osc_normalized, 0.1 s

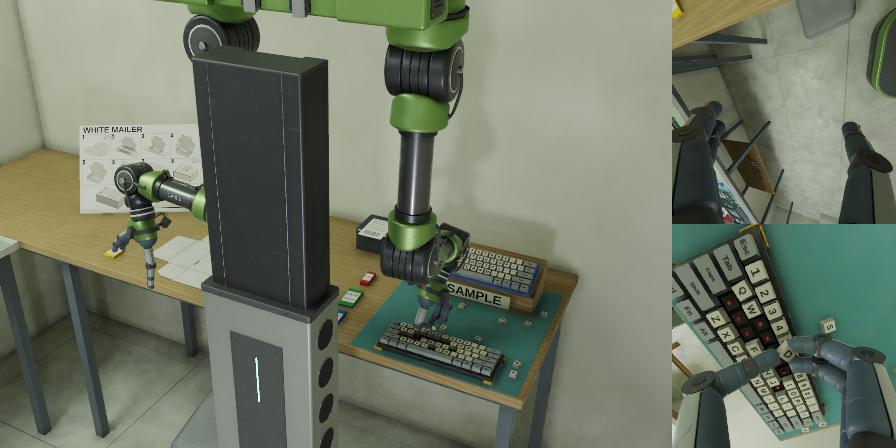R 317 -186 844, 6 -2 -100, 96 -26 6, 8, tips 0 -13 128, 12 13 131, -12 12 131. L 46 524 976, -4 36 -93, -27 -90 -33, 126, tips 0 75 145, 12 -74 147, -12 -74 147. Base. Camera -1126 -686 1933, 78 42 -47, 47 -88 0

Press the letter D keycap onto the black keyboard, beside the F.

[-0.043, 0.034, 0.000, -0.001, -0.003, -0.161, 1.00, 0.000, 0.000, 0.000, 0.000, 0.000, 0.000, 0.000, 0.000, 0.000, 0.000, 0.000, 0.000, 0.000, 0.000, 0.000, -1.00, 0.000, 0.000, 0.000, 0.000, 0.000, 0.000, 0.000, 0.000, 0.000, 0.000, 0.000, 0.000]
